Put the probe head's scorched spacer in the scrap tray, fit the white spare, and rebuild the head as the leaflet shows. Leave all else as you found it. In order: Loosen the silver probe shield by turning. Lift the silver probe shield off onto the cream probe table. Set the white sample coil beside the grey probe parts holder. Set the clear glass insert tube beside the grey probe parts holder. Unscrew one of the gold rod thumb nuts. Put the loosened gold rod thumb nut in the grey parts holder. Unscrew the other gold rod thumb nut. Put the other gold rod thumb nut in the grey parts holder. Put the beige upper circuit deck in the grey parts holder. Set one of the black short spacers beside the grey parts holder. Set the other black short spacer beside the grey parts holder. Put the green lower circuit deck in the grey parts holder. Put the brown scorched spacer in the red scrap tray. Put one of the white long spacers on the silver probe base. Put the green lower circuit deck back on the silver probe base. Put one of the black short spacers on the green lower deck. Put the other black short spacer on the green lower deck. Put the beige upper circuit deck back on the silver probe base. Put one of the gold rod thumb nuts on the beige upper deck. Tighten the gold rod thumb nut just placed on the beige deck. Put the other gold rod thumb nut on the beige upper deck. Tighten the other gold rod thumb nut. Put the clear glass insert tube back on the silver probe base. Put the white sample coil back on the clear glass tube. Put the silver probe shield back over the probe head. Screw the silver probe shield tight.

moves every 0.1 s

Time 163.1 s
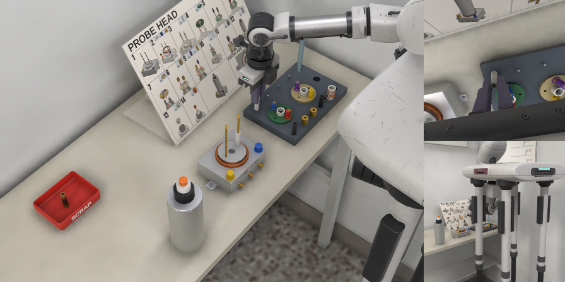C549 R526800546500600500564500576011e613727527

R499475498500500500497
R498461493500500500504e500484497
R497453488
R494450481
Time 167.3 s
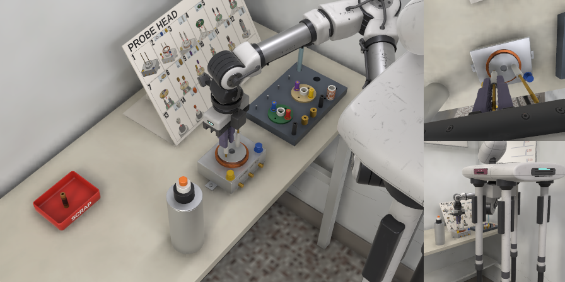C549 R505789497500600500564500576011e587720532

R500510500
R500505500
R500503500500500500515
hold
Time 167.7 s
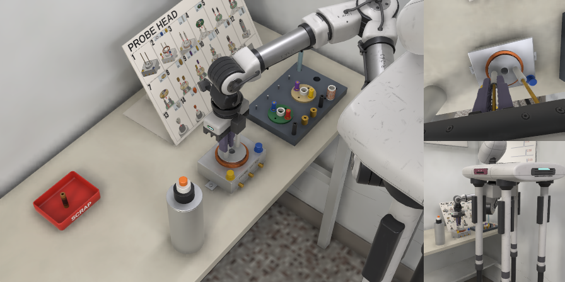C549 R505792497500600500564500576011e587722532

hold
hold
hold
R500500500
hold
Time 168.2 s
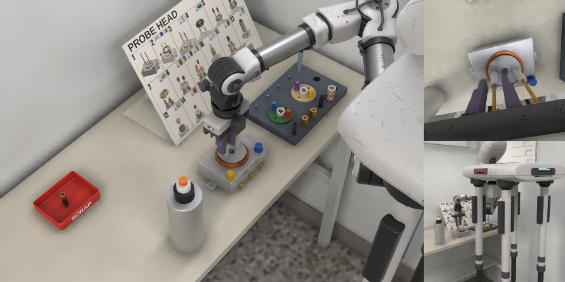C549 R505792497500600500564500577026e587722532

hold
R499488500
R499475500
R500465501e504487497
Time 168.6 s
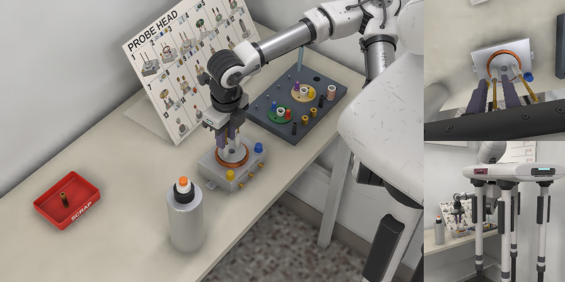C549 R504785497500600500564500576026e587719532

R500459501500500500540
R501456501500500500540
R504458503500499499540
R514466514500497499540
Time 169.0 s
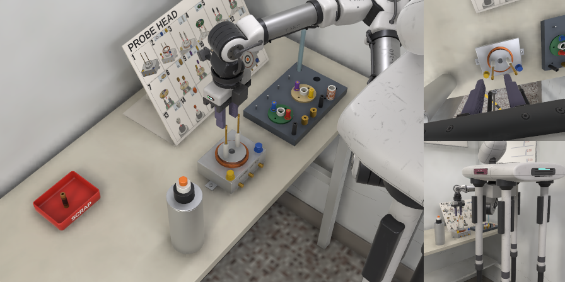C549 R506767498500600500563500577042e590712530

R523476527500495500540
R530490537499493500531
R534502542499491500500
R535511544500488500500
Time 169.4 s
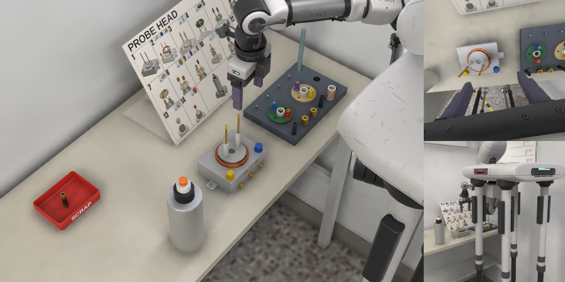C549 R519764514499600499554501584080e606715527

R534517543501486500500e537528493
R534522540501485499500e534528492
R533527537500485499500
R530533534500485500500
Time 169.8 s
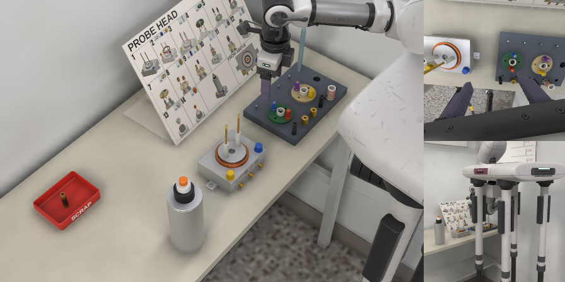C549 R534774530500600499534501594080e622727523

R525540530501486500500
R518545523501489500500
R512547517500492500500
R507540511500494500500
